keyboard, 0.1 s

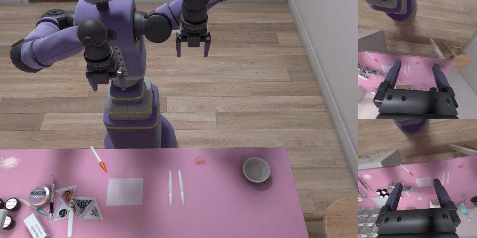R -192 581 500, 0 100 0, 100 0 1, 68. L 39 561 611, 0 100 0, 100 0 1, 68. Camera 845, 0 83 56, 100 0 0

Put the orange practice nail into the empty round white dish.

-
